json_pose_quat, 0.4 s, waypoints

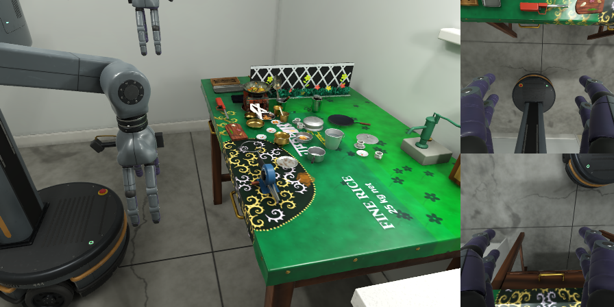R 499 -534 791, 0 0 -100, 0 100 0, 151, tips 22 -87 176, 22 87 176, -22 87 176, -22 -87 176. L 534 -34 1019, 0 0 -100, 0 -100 0, 151, tips 22 88 176, 22 -88 176, -22 -88 176, -22 88 176. Camera 585 -1127 1268, 17 82 -54, 98 -20 0
{"right": {"position": [0.499, -0.534, 0.791], "rotation": [0.002, 0.002, 1.000, 0.002], "gripper": 0.151, "thumb": [0.022, -0.087, 0.176], "index": [0.022, 0.087, 0.176], "middle": [-0.022, 0.087, 0.176], "ring": [-0.022, -0.087, 0.176]}, "left": {"position": [0.534, -0.034, 1.019], "rotation": [0.000, -1.000, 0.000, 0.001], "gripper": 0.151, "thumb": [0.022, 0.088, 0.176], "index": [0.022, -0.088, 0.176], "middle": [-0.022, -0.088, 0.176], "ring": [-0.022, 0.088, 0.176]}}

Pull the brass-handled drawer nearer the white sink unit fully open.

{"right": {"position": [0.516, -0.526, 0.779], "rotation": [0.059, 0.088, 0.993, 0.060], "gripper": 0.124, "thumb": [0.022, -0.072, 0.176], "index": [0.022, 0.069, 0.176], "middle": [-0.022, 0.069, 0.176], "ring": [-0.022, -0.069, 0.176]}, "left": {"position": [0.534, -0.034, 1.020]}}
